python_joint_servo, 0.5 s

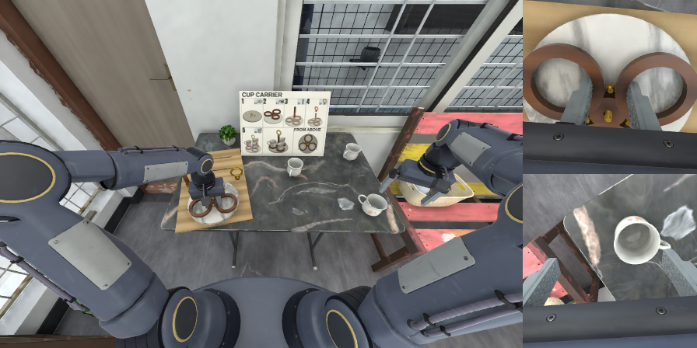R joints -14 10 -48 90 -10 73 -6, 372 -455 436, 0 0 -100, 42 91 0, 110. L joints 7 23 20 111 -33 57 43, 409 182 327, -1 0 -100, -18 98 0, 36. Torso joints 355. Base. Head 0 48. Camera 51 -1 897, 67 0 -75, 0 -100 0
right.servo_j([-0.252, 0.169, -0.843, 1.572, -0.175, 1.268, -0.107])
right.gripper.move(0.110)
left.servo_j([0.121, 0.400, 0.349, 1.940, -0.579, 0.994, 0.756])
left.gripper.move(0.036)
torso.move(0.355)
base.move(0.000, 0.000, 0.000)
head.move(-0.002, 0.839)

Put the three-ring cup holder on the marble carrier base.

left.servo_j([0.122, 0.405, 0.345, 1.944, -0.581, 0.983, 0.765])
left.gripper.move(0.056)
head.move(0.001, 0.839)
